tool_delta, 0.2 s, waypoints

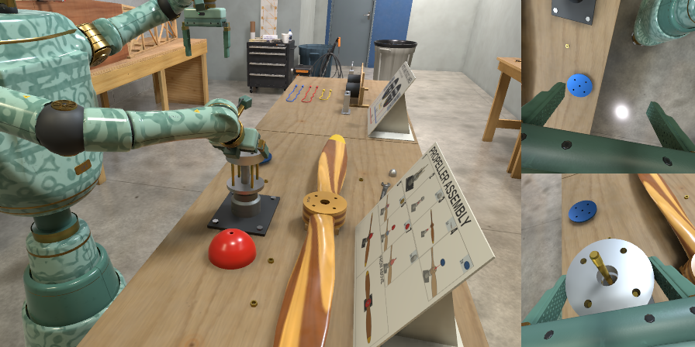R -40 379 901, 22 64 74, 96 1 -29, 103. L -157 163 1140, 0 100 0, -97 0 24, 110. Base. Camera 1433, 0 44 90, 100 0 0

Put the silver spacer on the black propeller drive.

R482500514500500500490 L500500500 B500500500
